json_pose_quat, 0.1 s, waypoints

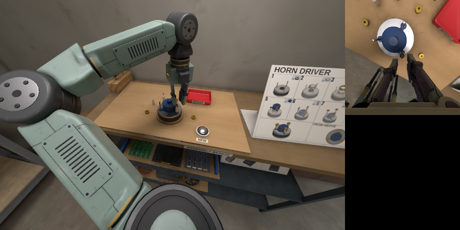R 631 -17 138, 0 0 -100, 38 -93 0, 23. Base. Camera 238 1 436, 71 1 -70, 2 -100 0
{"arm": {"position": [0.631, -0.017, 0.138], "rotation": [0.001, 0.981, 0.192, 0.001], "gripper": 0.023}, "base": [0.000, 0.000, 0.000]}

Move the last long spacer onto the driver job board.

{"arm": {"position": [0.631, -0.016, 0.116]}}
